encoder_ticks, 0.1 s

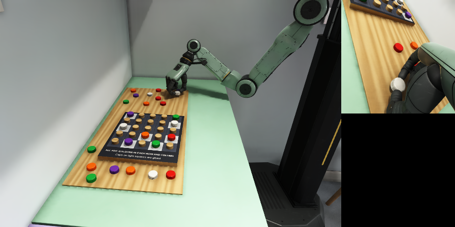R joints 30 21 103 35 -104 -52, 590 -159 18, 0 0 -100, 81 59 0, 13, tips 22 33 128, 23 79 130, 8 53 86, -13 48 76. Torso joints 539. Base. Camera 672 979 527, -4 -87 -48, -100 4 1
2393,2291,3215,2442,865,1460,13,22,33,128,23,79,130,8,53,86,-13,48,76,539,0,0,2048

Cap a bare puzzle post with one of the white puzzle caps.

2393,2298,3223,2444,852,1469,10,23,36,128,24,76,129,8,53,82,-13,48,73,539,0,0,2048
